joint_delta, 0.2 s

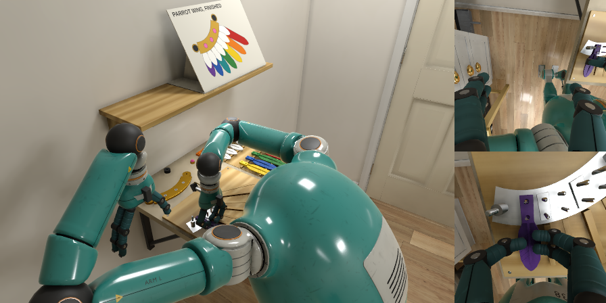R joints 116 34 -67 126 -88 96 29, 316 23 21, 0 2 -100, -4 -100 -2, 8, tips 0 -14 130, 12 11 131, -12 11 131. L joints 112 102 -27 130 -44 115 -19, 299 288 235, 0 0 -100, 0 -100 0, 126, tips 0 75 145, 12 -74 147, -12 -74 147. Torso joints 310. Base. Camera -172 605 774, 50 -69 -53, -82 -58 -2

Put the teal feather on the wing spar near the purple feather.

R510507514503520507500503t500499500i500503500m500502500 L500499500500500500501500 B500500500
